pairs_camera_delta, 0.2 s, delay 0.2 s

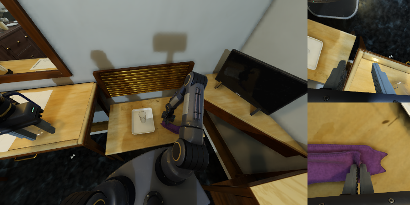R 121 190 955, -6 70 71, -90 -35 27, 4. L -382 104 349, 0 62 79, -91 33 -26, 46. Base. Head -25 52. Camera 1362, 0 -61 -79

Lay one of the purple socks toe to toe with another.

R: position x=-3 y=-22 z=-34 rotation rx=+0.0 ry=+1.4 rz=+1.7 grip=-3 | L: position x=+0 y=+0 z=+0 | base forward=+0 left=+0 turn_left=+0.0
